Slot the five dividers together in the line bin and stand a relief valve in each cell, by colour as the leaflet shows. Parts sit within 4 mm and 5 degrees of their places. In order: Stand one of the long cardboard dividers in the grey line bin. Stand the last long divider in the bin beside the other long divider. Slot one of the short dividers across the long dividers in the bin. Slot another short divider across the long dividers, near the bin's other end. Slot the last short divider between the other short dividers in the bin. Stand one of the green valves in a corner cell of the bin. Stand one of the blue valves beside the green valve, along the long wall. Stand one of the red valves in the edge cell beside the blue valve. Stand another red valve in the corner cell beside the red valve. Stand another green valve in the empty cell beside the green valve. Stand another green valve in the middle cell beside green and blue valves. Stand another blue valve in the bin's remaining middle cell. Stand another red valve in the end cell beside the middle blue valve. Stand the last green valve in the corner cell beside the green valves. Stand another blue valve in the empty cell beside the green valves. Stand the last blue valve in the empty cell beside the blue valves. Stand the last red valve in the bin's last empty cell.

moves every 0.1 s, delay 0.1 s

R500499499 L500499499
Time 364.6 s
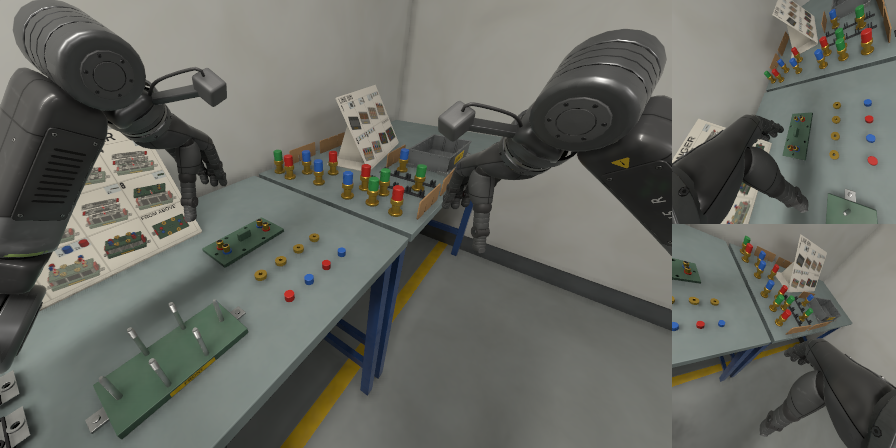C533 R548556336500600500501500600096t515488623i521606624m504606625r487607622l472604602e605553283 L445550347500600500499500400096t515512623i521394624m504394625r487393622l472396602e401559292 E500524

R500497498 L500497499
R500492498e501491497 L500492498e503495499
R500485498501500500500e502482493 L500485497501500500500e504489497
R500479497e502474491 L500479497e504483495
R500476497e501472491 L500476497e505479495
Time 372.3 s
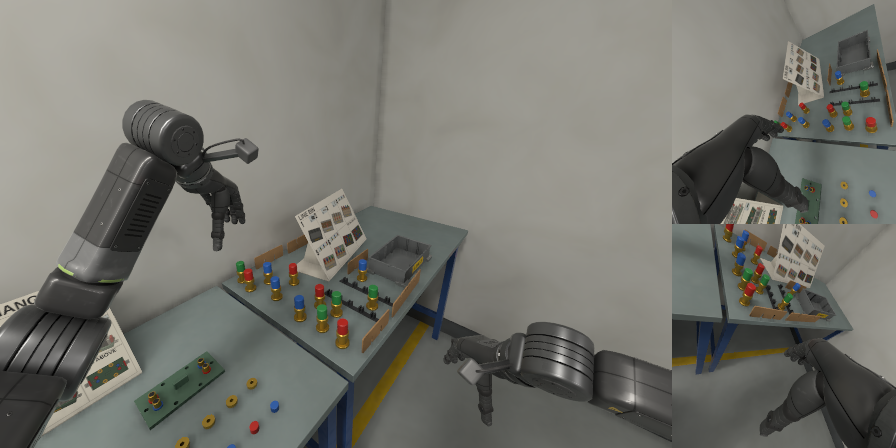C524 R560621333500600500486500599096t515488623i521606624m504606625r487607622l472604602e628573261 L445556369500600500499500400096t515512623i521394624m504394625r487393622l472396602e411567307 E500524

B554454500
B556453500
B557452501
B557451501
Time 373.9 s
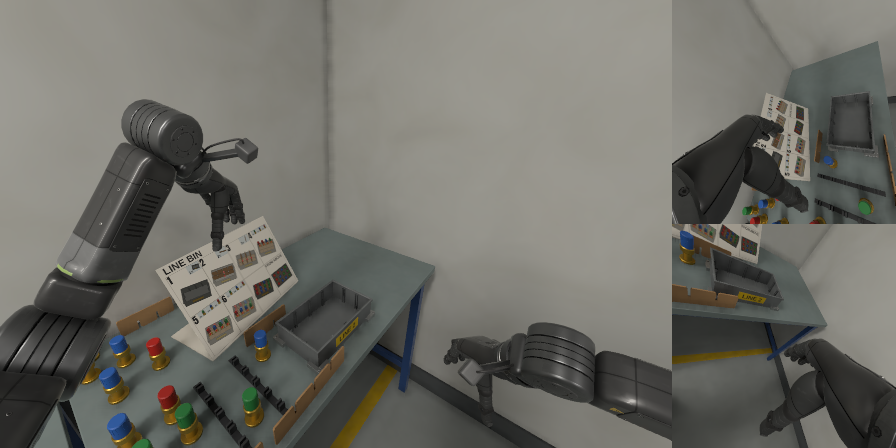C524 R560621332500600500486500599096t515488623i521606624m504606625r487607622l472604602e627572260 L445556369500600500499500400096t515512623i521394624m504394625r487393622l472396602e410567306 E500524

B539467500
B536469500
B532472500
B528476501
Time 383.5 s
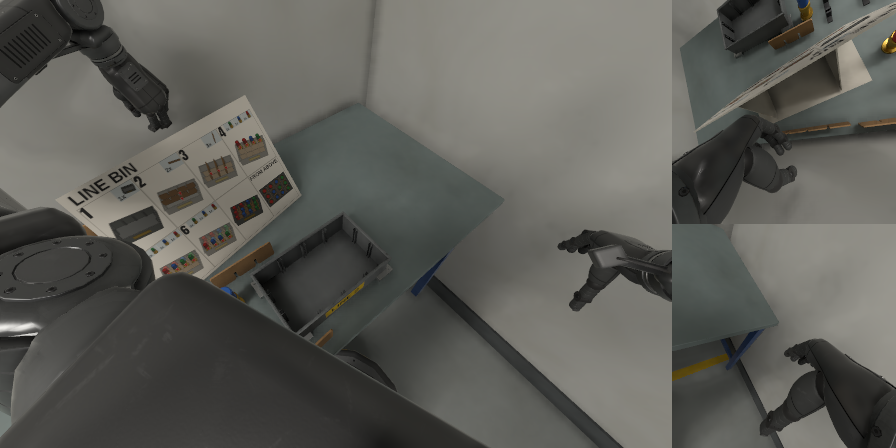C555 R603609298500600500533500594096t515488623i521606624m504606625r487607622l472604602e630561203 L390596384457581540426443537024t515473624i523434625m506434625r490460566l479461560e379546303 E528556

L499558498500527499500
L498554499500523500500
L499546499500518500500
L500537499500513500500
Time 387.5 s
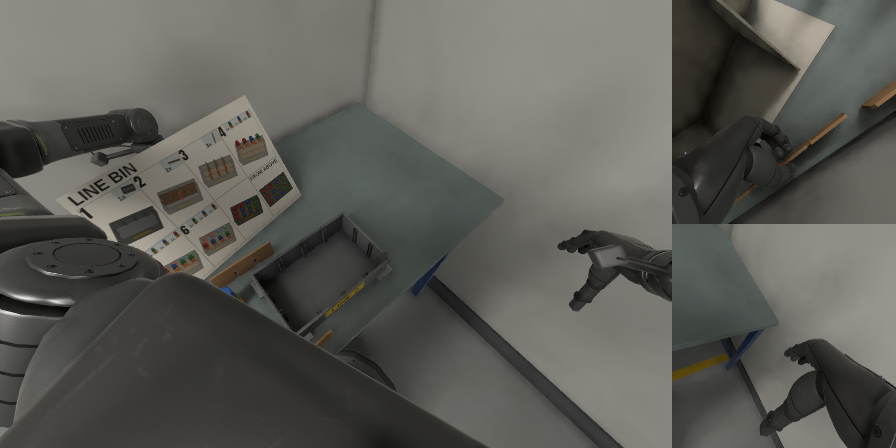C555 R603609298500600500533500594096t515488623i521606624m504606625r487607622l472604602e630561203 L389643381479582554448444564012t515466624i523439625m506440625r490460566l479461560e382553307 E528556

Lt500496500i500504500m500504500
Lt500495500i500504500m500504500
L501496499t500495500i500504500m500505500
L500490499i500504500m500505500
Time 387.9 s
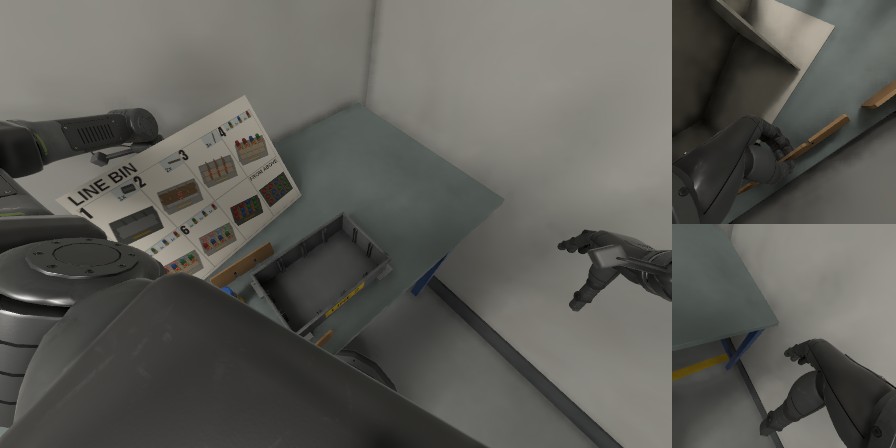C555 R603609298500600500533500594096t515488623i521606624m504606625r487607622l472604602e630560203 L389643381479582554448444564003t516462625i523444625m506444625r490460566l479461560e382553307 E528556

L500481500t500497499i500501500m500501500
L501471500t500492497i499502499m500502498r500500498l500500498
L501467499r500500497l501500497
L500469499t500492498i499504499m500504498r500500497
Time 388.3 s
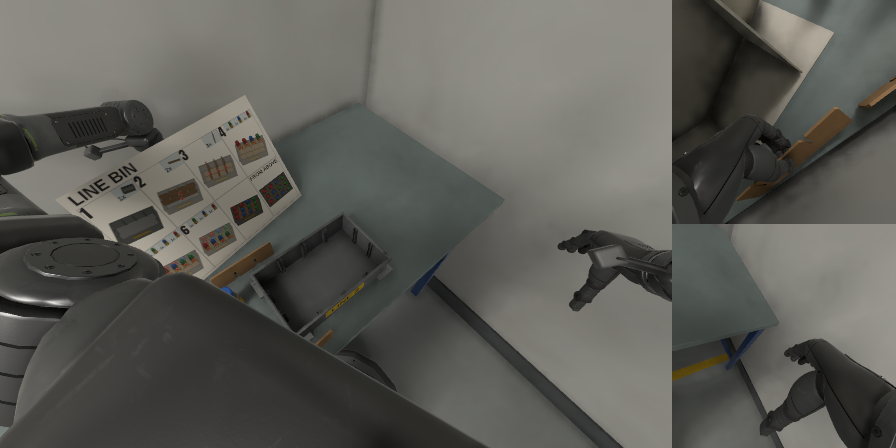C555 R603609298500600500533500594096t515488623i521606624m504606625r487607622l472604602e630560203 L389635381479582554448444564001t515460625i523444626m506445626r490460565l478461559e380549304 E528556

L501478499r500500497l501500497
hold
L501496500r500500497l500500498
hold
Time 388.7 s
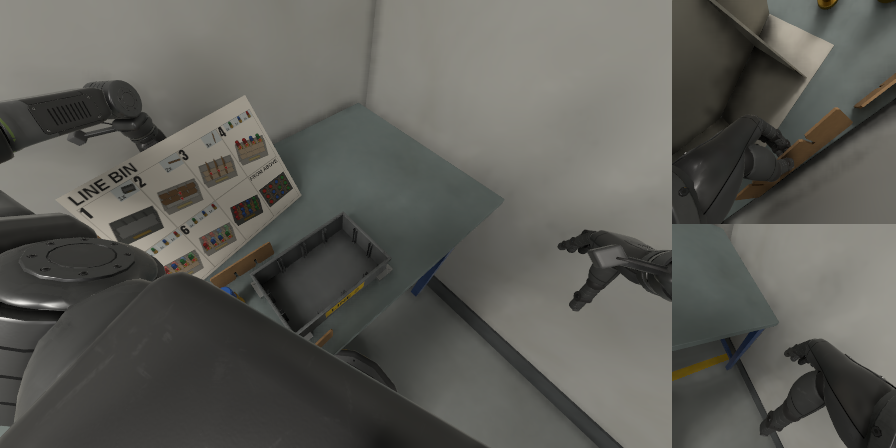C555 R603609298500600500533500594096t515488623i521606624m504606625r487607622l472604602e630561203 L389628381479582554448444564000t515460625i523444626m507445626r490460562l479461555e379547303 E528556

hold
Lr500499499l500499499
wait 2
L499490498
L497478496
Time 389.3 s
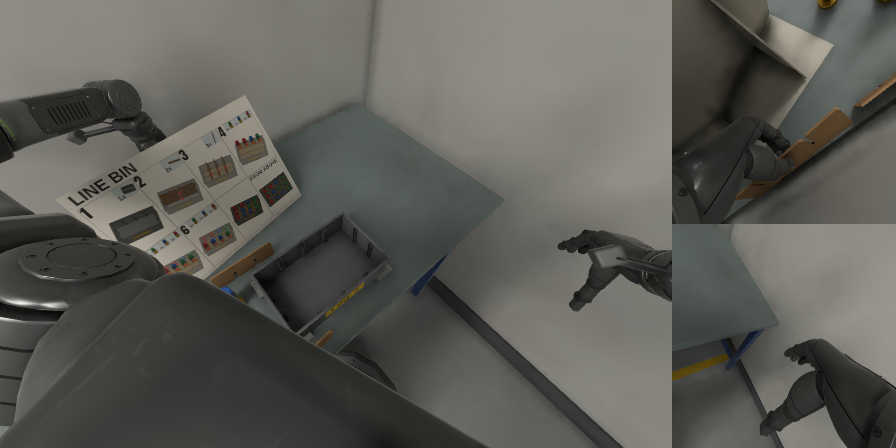C555 R603609298500600500533500594096t515488623i521606624m504606625r487607622l472604602e630561203 L388627381479582554448444564000t515460625i523444626m507445626r490459559l479460554e379547303 E528556

L493462493
L492451491e491489483
L491443490e492489482
L491441490
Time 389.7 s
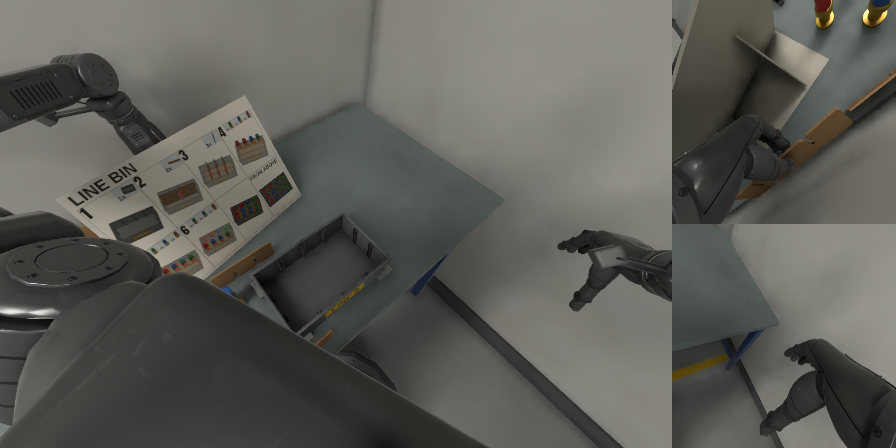C555 R603609298500600500533500594096t515488623i521606624m504606625r487607622l472604602e630561203 L385610378479582554448444564000t515460625i523444626m507445626r490459559l479460554e376542297 E528556

L490441489499499500500
L491441489
L491440489
L492441487500499500500
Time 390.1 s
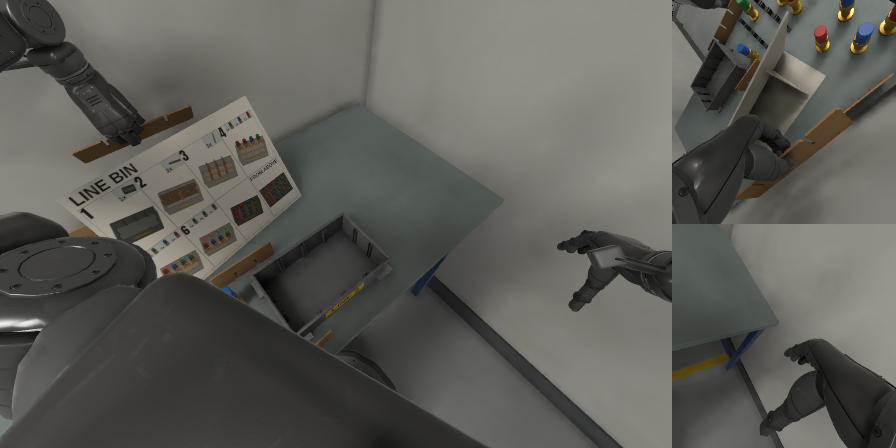C555 R603609298500600500533500594096t515488623i521606624m504606625r487607622l472604602e630561203 L381587374479582553447445564000t515460625i523444626m507445626r490459559l479460554e375539292 E528556

L499447483499497500500
L511455479499493499500
L530470477497487498500
L547484477496480496500
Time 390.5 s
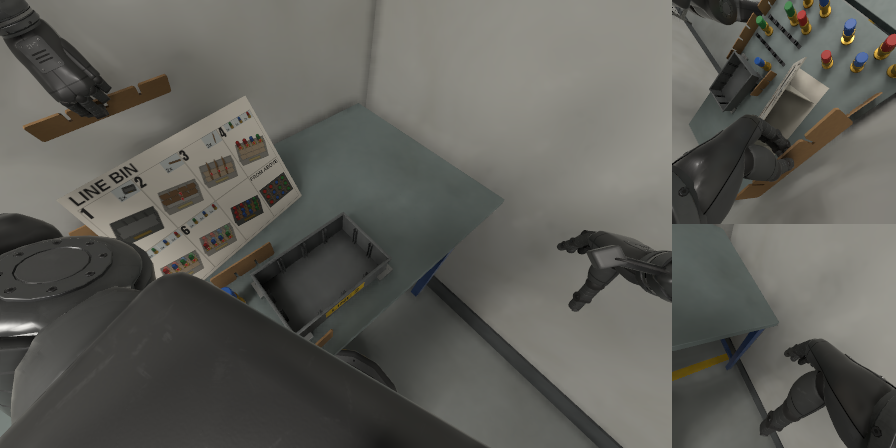C555 R603609298500600500533500594096t515488623i521606624m504606625r487607622l472604602e630561203 L384569366475583550440446560000t515460625i523445626m507445626r490459559l479460554e374537288 E528556

L557492479495477494500
L558494481495475493500t502493498m499505498r499499499
L559494482496475493500
L559494482496475492500
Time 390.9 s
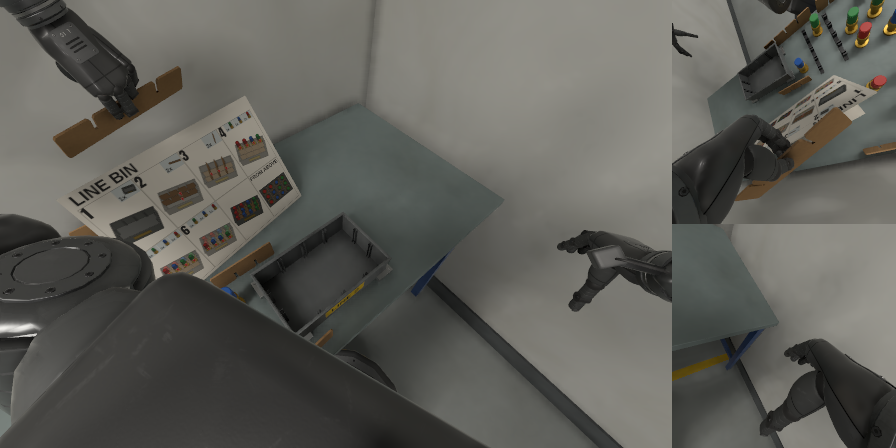C555 R603609298500600500533500594096t515488623i521606624m504606625r487607622l472604602e630561203 L406567358468588535420455540000t516460625i523444626m506445626r490458559l479460554e374537289 E528556

L561495484497475492500
L561497486498476492500
L561500489499477492500
L560501491499478492500
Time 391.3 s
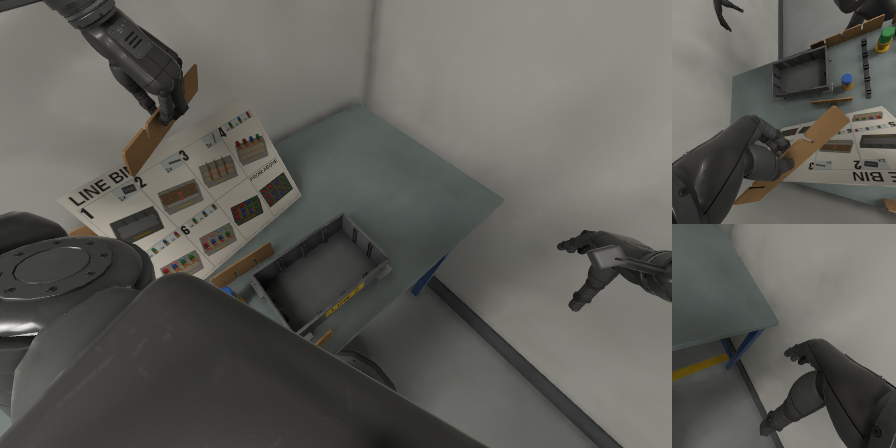C555 R603609298500600500533500594096t515488623i521606624m504606625r487607622l472604602e630561203 L429566351467592522408464513000t516460625i523444626m506446626r490458559l478460554e376539295 E528556

L561503493499480492500
L561504495500481493500
L561506496501481493500
L560507497501481494500
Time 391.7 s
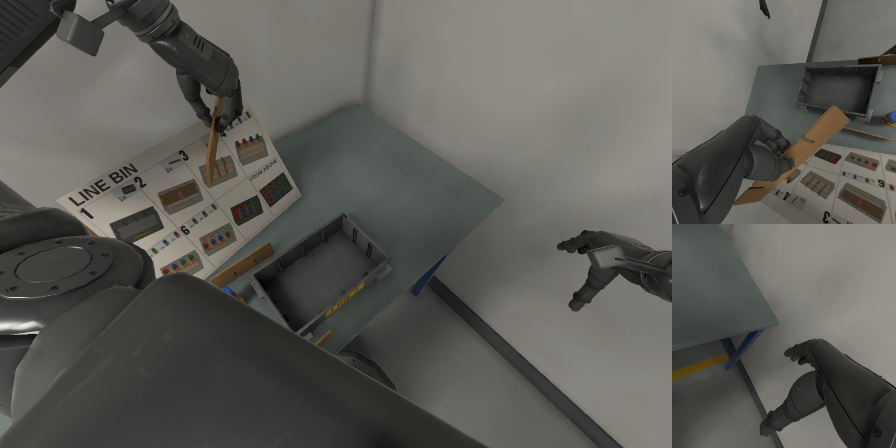C555 R603609298500600500533500594096t515488623i521606624m504606625r487607622l472604602e630561203 L452568349471595514405473487000t516460625i523444626m506446626r490458559l478460554e383547309 E528556

L560508498501482494500
L560509498502483494500t500493497m500503498e539520541
L560510498502484495500
L559510498502484495500
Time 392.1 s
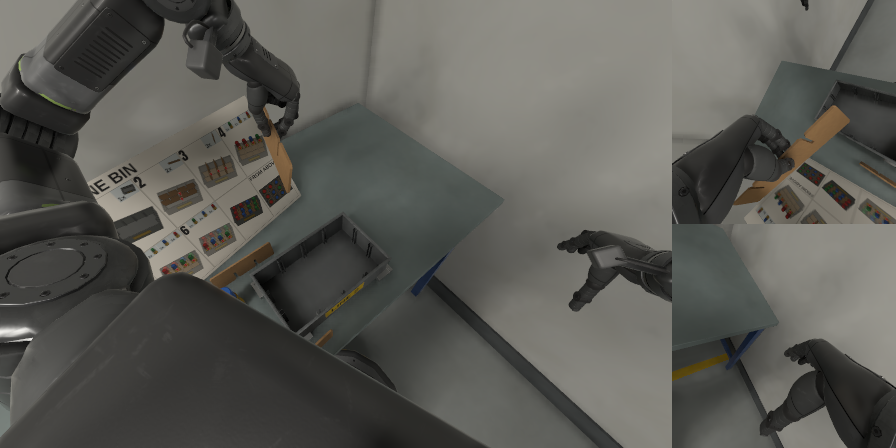C555 R603609298500600500533500594096t515488623i521606624m504606625r487607622l472604602e630560203 L476571348475596509409480465000t516460625i523445626m506446625r490458559l478460554e398556325 E528556

L559509499502484495500
L558510500503484495500
L559510500503485495500
L559510500504485495500
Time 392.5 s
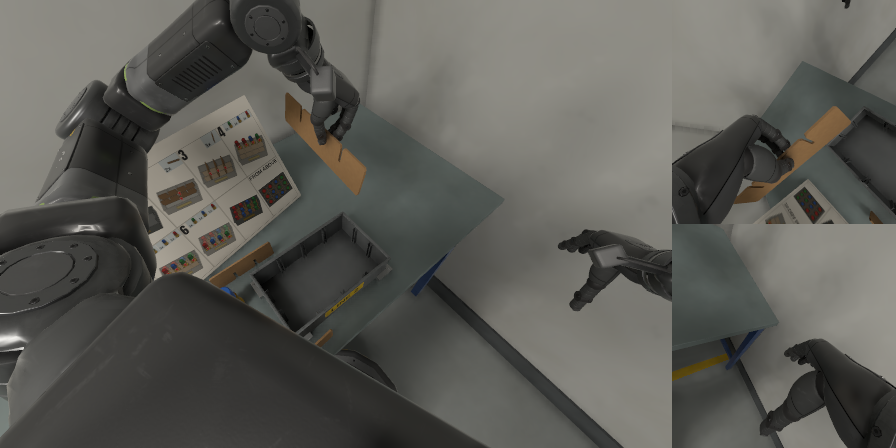C555 R603609298500600500533500594096t515488623i521606624m504606625r487607622l472604602e629560203 L499575348480598507417487445000t516460624i523445626m506446625r490458559l478460554e420561337 E528556

L559511501504485496500
L558512502504485496500
L558512502503486496500e553495509
L556512502504486496500e552492505
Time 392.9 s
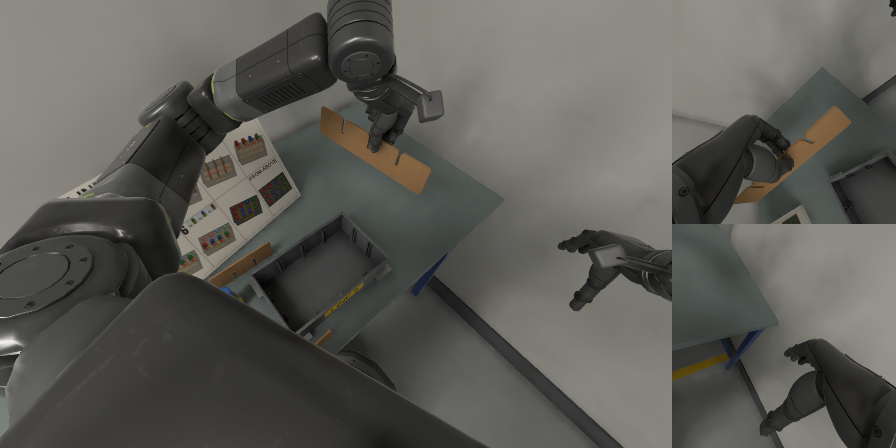C555 R603609298500600500533500594096t515488623i521606624m504606625r487607622l472604602e629560203 L523580348483598507429493430000t516460624i523445626m506446625r490458559l478460554e443563343 E528556

L551511502504487497500e551496501
L546511501503489497500e547501498
L534508502503492498500e534502497
L521505501502494499500
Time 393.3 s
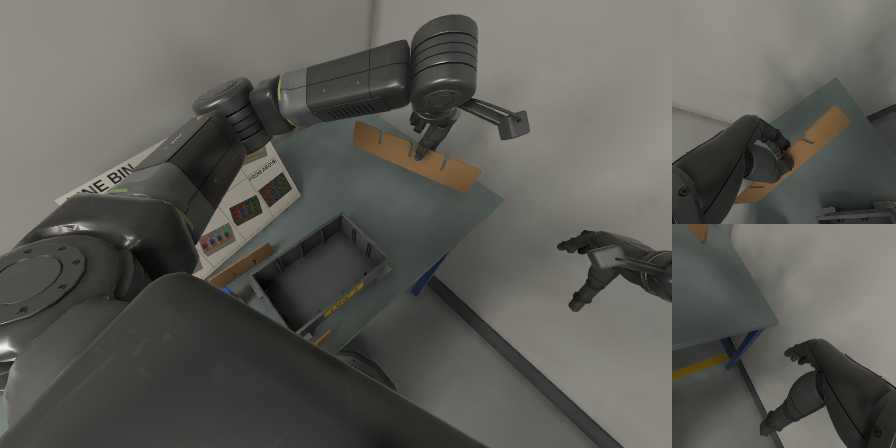C555 R602609298500600500533500594096t515488623i521606624m504606625r487607622l472604602e629561203 L542585349485598509441499419000t516460624i523445626m506446625r490458559l478460554e461562343 E528556

L509502501501497499500
hold
L498499500
hold
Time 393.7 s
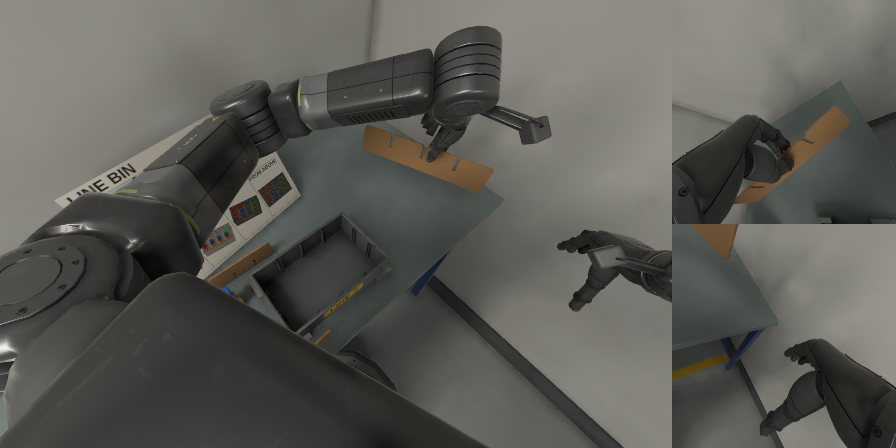C555 R602609298500600500533500594096t515488623i521606624m504606625r487607622l472604602e629561203 L545586349486598510443500418000t516460624i523445626m506446625r490458559l478460554e464562342 E528556

hold
hold
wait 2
L496499500t500493498i500504498m500503499
hold
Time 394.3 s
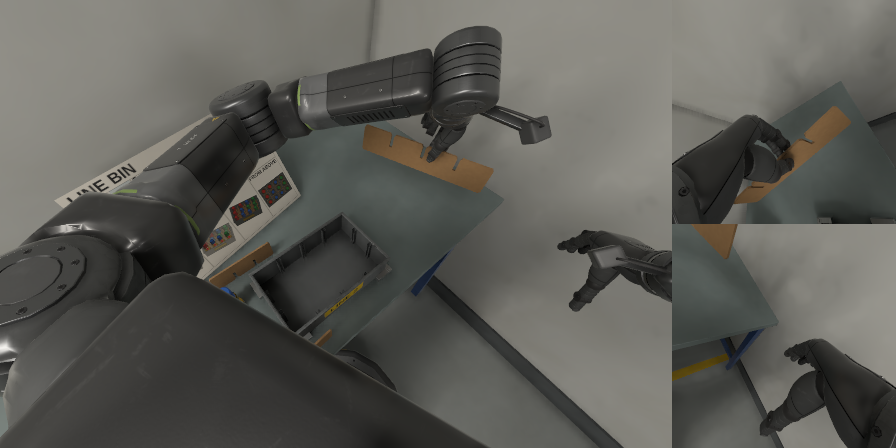C555 R602609298500600500533500594096t515488623i521606624m504606625r487607622l472604602e629561203 L544586349486598510443500418000t516460624i523445626m506445625r490458559l478460554e464562342 E528556

hold
hold
hold
B500499503
B499497509
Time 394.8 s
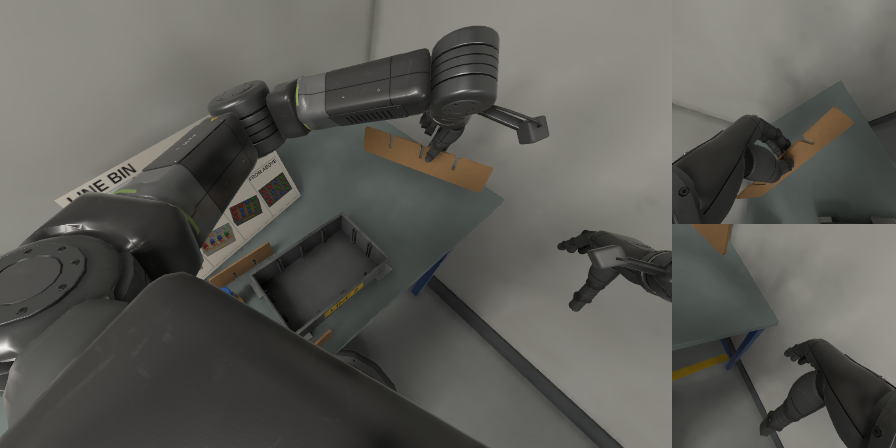C555 R602609298500600500533500594096t515488623i521606624m504606625r487607622l472604602e629561203 L544586349486599510443500418000t515460624i524445625m506445626r490458559l478460554e463562342 E528556

B497494518
B495490527
L499499498 B494487536
B493484543
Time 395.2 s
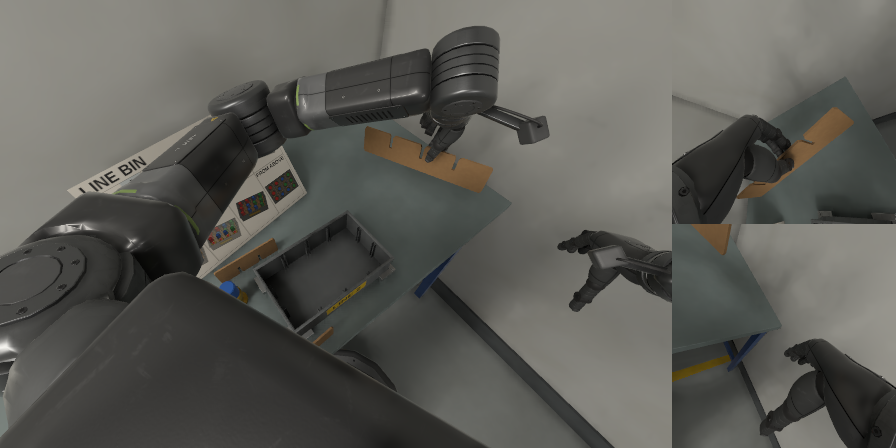C555 R603609297500600500533500594096t515488623i521606624m504606625r487607622l472604602e630560204 L544586349486599510443500418000t515460624i524445625m506445626r490458559l478460554e463562340 E528556

B492482551
B492479558
B491477564
B490475569
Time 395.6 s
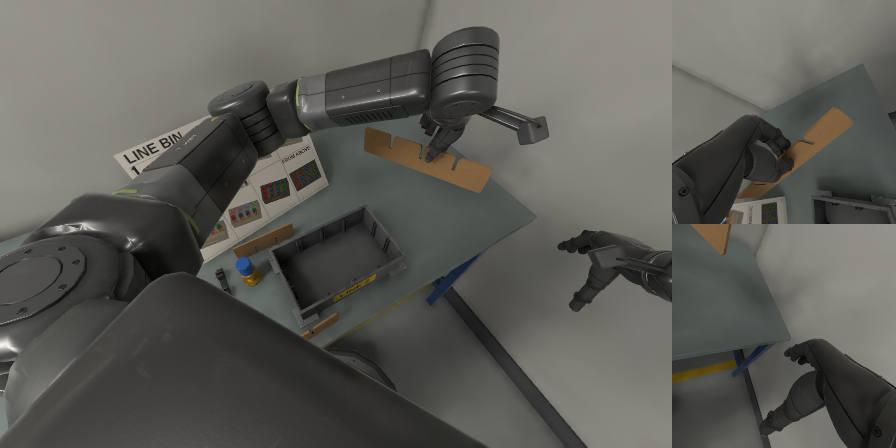C555 R603609298500600500533500594096t515488623i521606624m504606625r487607622l472604602e631561205 L544586349486599510443500418000t515460624i524445625m506445626r490458559l478460554e462562340 E528556

B489473573
B489472577
B489471580
B489470582
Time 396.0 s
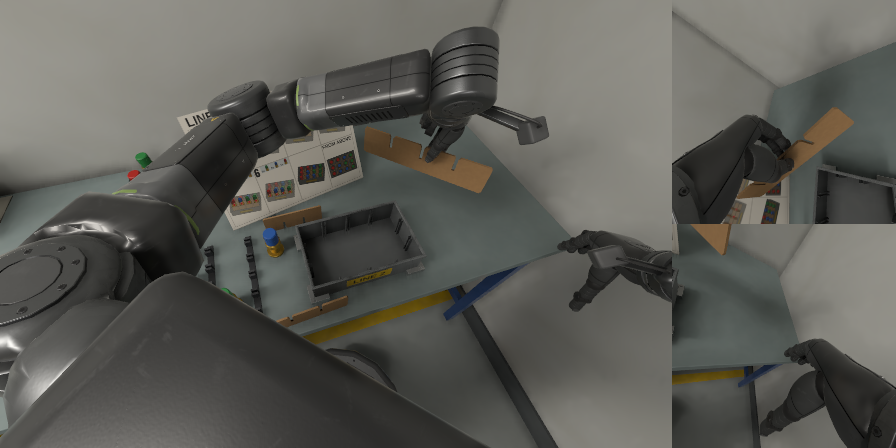C555 R603609298500600500533500594096t515488623i521606624m504606625r487607622l472604602e631561206 L544586349486599510443500418000t515460624i524445625m506445626r490458559l478460554e461562340 E528556

B488469584
B488470583
B489470582
B489471580
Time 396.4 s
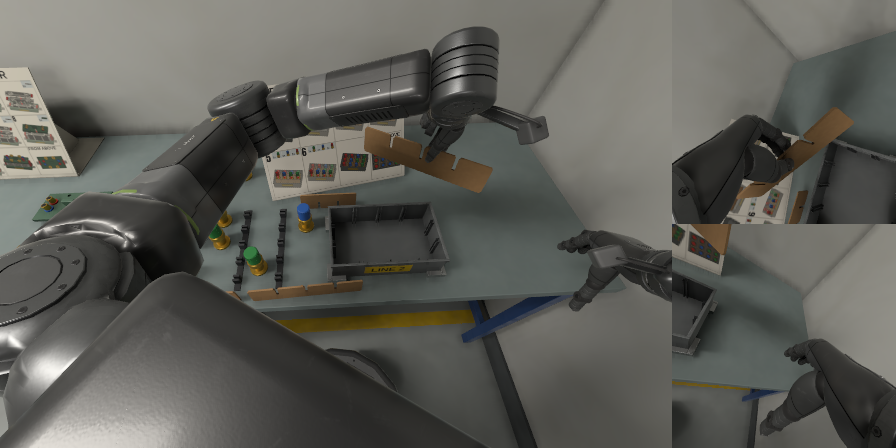C555 R603609298500600500533500594096t515488623i521606624m504606625r487607622l472604602e631561206 L544586350486599510443500418000t515460624i524445625m506445626r490458559l478460554e461562340 E528556

B489472578
B489473574
B490475568
B491477564
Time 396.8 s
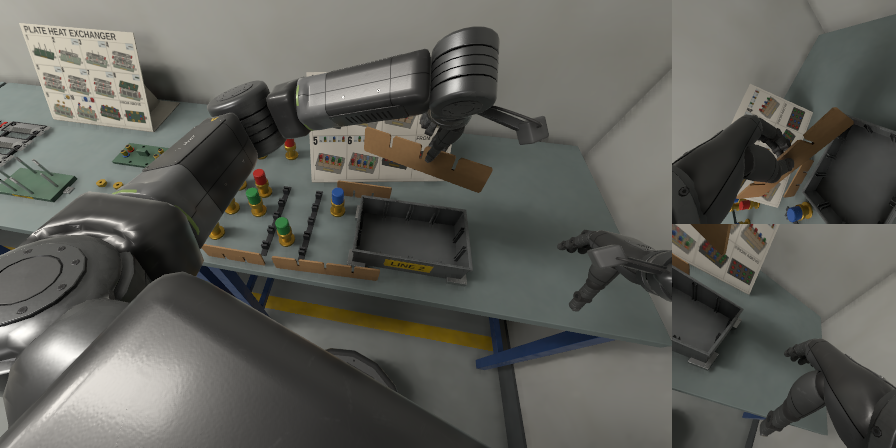C555 R603609298500600500533500594096t515488623i521606624m504606625r487607622l472604602e631561206 L544586349486599510443500418000t515460624i524445625m506445626r490458559l478460554e461562340 E528556

B492480558
B493482551
B493484544
B494487536
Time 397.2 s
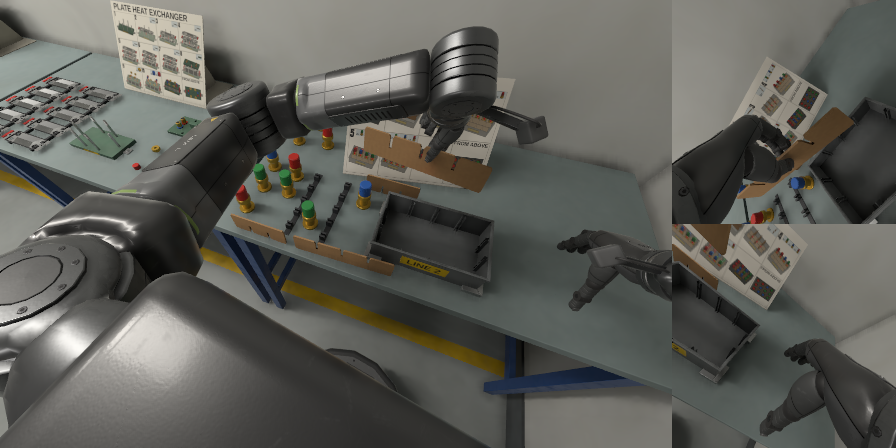C555 R602609298500600500533500594096t515488623i521606624m504606625r487607622l472604602e630561205 L544586350486599510443500418000t515460624i524445625m506445626r490458559l478460554e462562341 E528556

B496490527
B497493519
B498497510
L498499500
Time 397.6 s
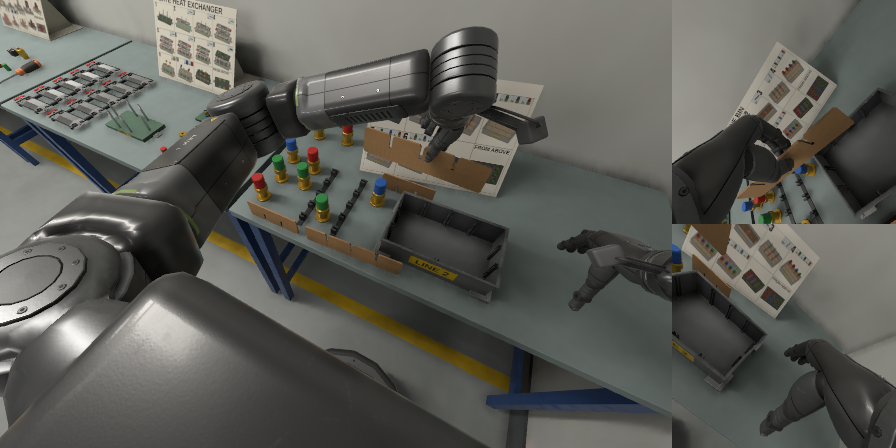C555 R602609298500600500533500594096t515488623i521606624m504606625r487607622l472604602e629561204 L544586350486598510443500418000t515460624i524445625m506445626r490458559l478460554e462563342 E528556

hold
hold
hold
hold
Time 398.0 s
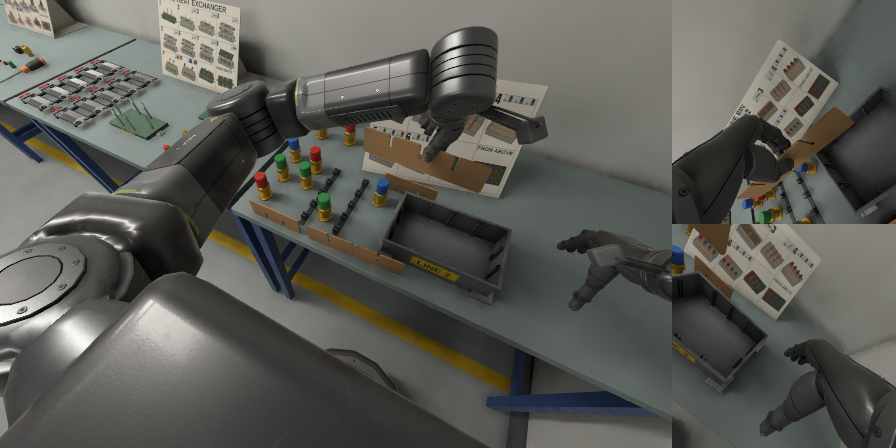C555 R602609298500600500533500594096t515488623i521606624m504606625r487607622l472604602e629561203 L544586349486599510443500418000t515460624i524445625m506445626r490458559l478460554e463562342 E528556

L505501497
L512506495501499499500t501493498i499504499m500505498
L521517491
L529527489501498499500
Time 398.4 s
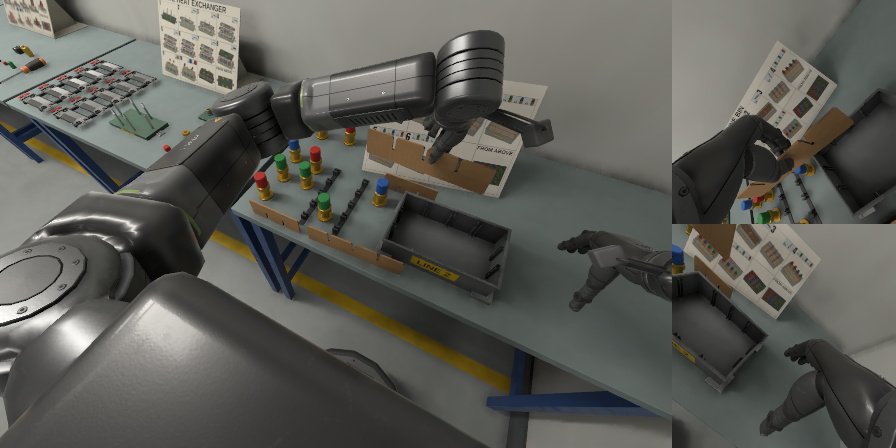C555 R602609298500600500533500594096t515488623i521606624m504606625r487607622l472604602e629561203 L547587348486599510443501417000t516461625i524445625m506446626r490458559l478460554e468564341 E528556

L534534487
L536536486501498499500
L535536486502498499500
L534536486
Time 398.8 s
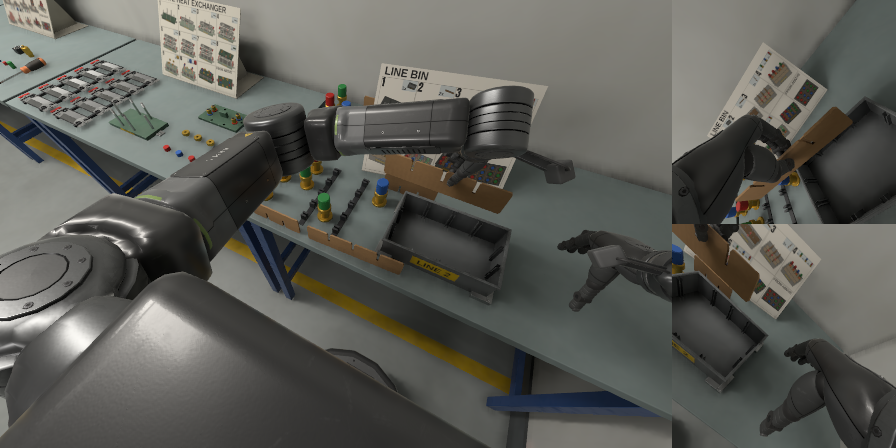C555 R602609298500600500533500594096t515488623i521606624m504606625r487607622l472604602e629561203 L561601343486598511446501416000t516461625i524445625m507446625r490458559l478460554e480570335 E528556

L528532488502499499500e525510485
L521528490501499498500
L512520494
L505514497
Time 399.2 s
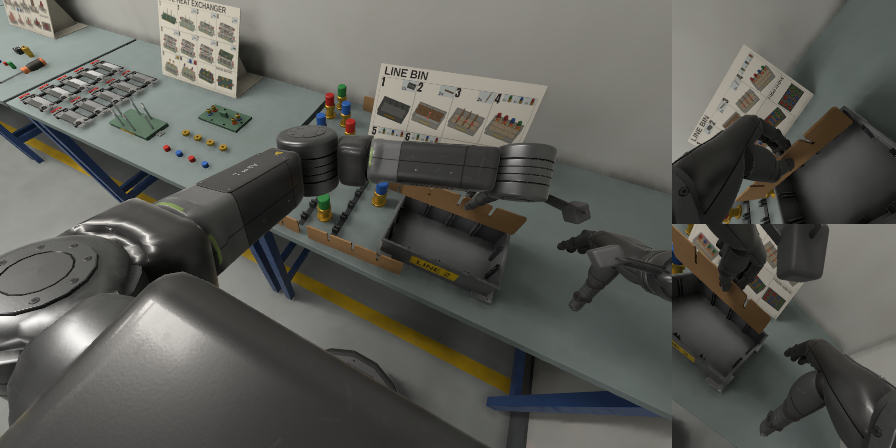C555 R602609298500600500533500594096t515488623i521606624m504606625r487607622l472604602e629561204 L572614339487598512447503415000t516461625i524445625m507446625r490458559l478460554e487575330 E528556

L500510499
L498508500
L498504500
hold
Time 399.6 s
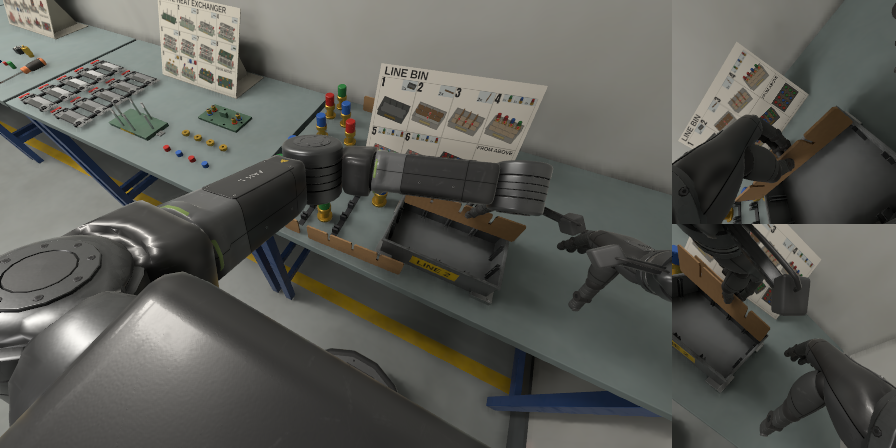C555 R602609298500600500533500594096t515488623i521606624m504606625r487607622l472604602e629561203 L573618339488598512447504415000t516461625i524445625m507446625r490458559l478460554e487576330 E528556

hold
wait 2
L500502500501498502500
L501505501502497503500
L503508501502497504500
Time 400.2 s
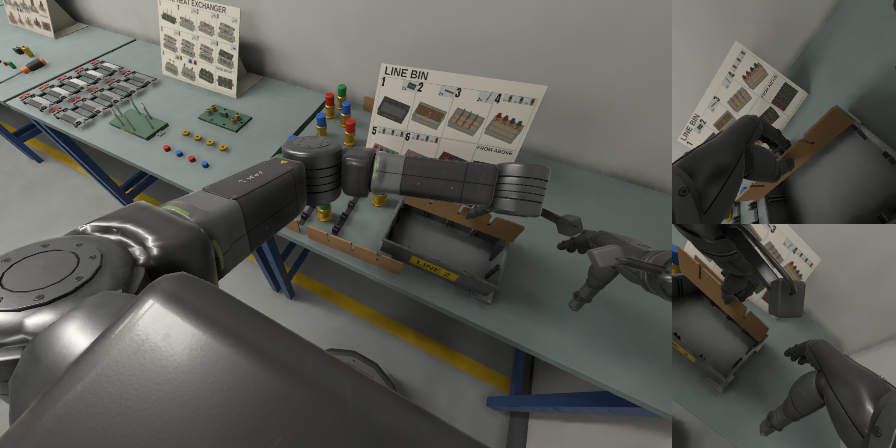C555 R602609298500600500533500594096t515488623i521606624m504606625r487607622l472604602e629561203 L573619339486598513448504415000t516461625i524445625m507446625r490458559l478460554e489576329 E528556

L502510501501498503500
L501512500500498502500
L499512500500499501500
L498511500
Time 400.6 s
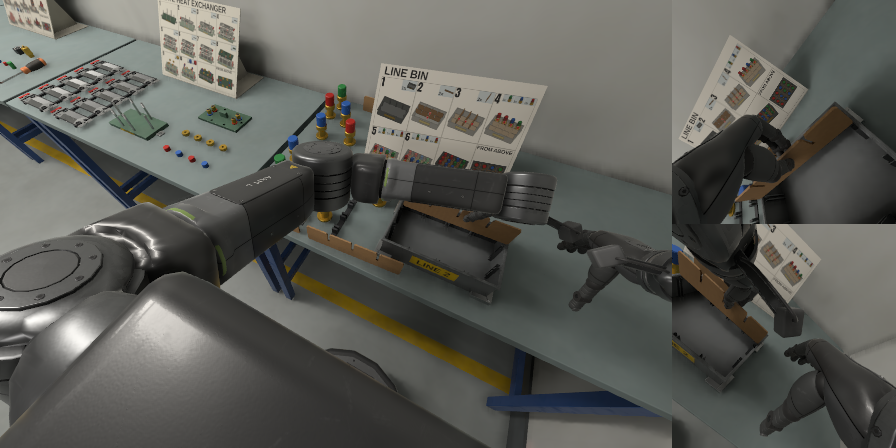C555 R602609298500600500533500594096t515488623i521606624m504606625r487607622l472604602e629561204 L574623339482597513451502413000t516461625i524445625m507446625r490458559l478460554e491578326 E528556

L498510500
L499510500
L499510499
L500506498
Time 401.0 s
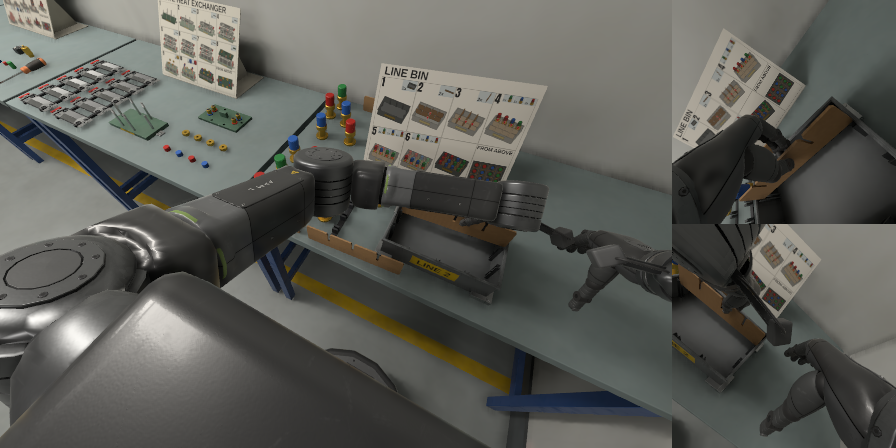C555 R602609298500600500533500594096t515488623i521606624m504606625r487607622l472604602e629561203 L574628340481597513451503413000t516461625i524446625m507446626r490458559l478460554e491580325 E528556

hold
L500499499
hold
hold
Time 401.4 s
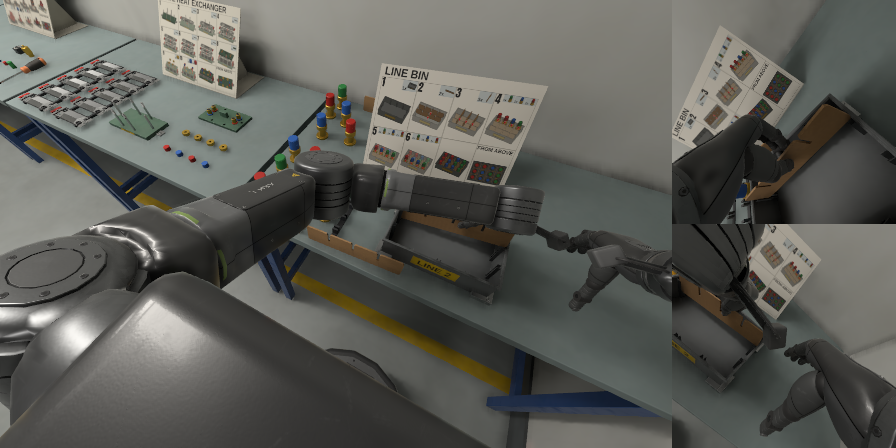C555 R602609298500600500533500594096t515488623i521606624m504606625r487607622l472604602e629561203 L574629340482597513451503413000t515461625i524446625m507446626r490458559l478460554e492580325 E528556

L500492499
L500486499
L500481499
L499482499
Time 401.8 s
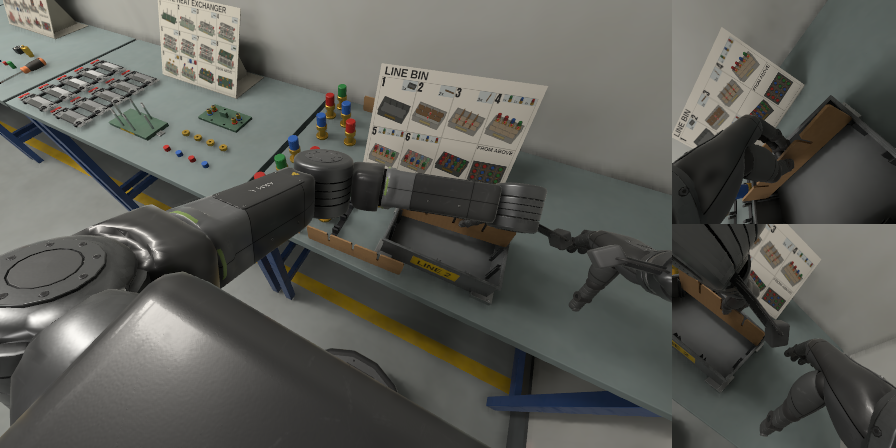C555 R602609298500600500533500594096t515488623i521606624m504606625r487607622l472604602e629561203 L574626340482597513451503413000t515461625i524446625m507446625r490458559l478460554e492579326 E528556

L498488499
L498494500
hold
hold
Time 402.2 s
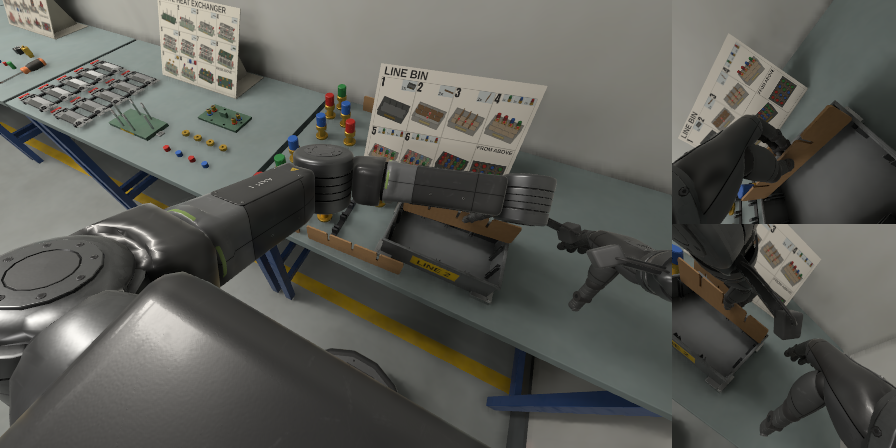C555 R602609298500600500533500594096t515488623i521606624m504606625r487607622l472604602e629561204 L574623340482597513451503413000t515461625i524446625m507446625r490458559l478460554e492578326 E528556

hold
L498499499502500502500e504492501
L497500498503501504500t502492498e506489501
L497501498503501505500
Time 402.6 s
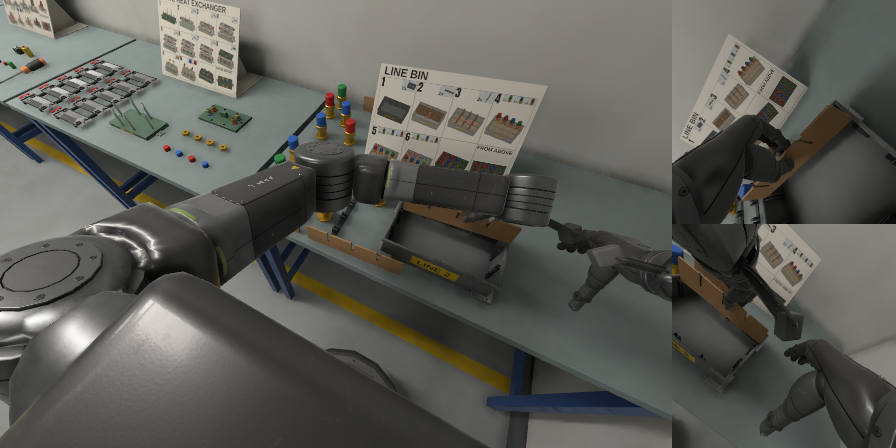C555 R602609298500600500533500594096t515488623i521606624m504606625r487607622l472604602e629561203 L574623339479597515450503413000t516461625i524446625m507446625r490458559l478460554e493575327 E528556

L497503498502501504500e507492499
L498506499502500503500
L498508499
L499510499
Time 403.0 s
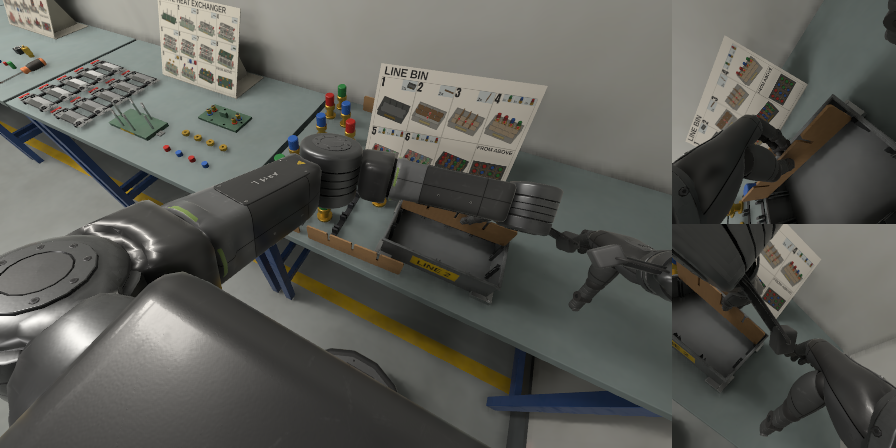C555 R602609298500600500533500594096t515488623i521606624m504606625r487607622l472604602e629561203 L573625339475595518450503414000t516461625i524445625m507446625r490458559l478460554e494574326 E528556

L499510500
hold
L498502500
hold
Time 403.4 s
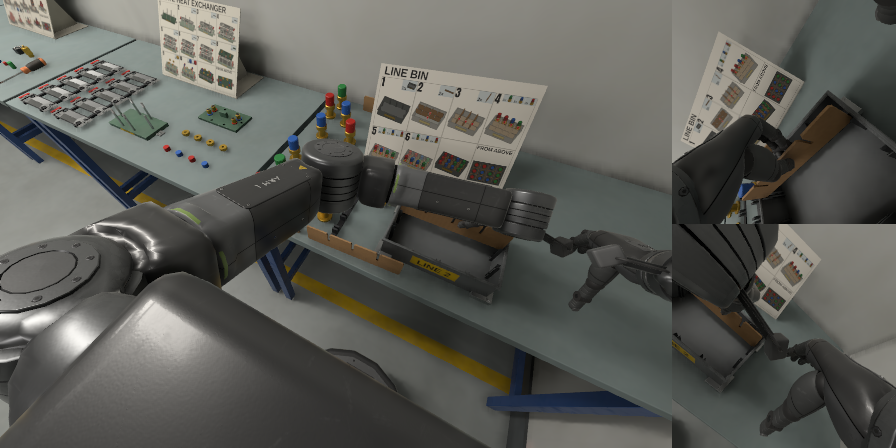C555 R602609298500600500533500594096t515488623i521606624m504606625r487607622l472604602e629561204 L573628339475595518450503414000t516461625i524445625m507446626r490458559l478460554e494576326 E528556

hold
hold
L499509499
L499519498501500500500
L499526498
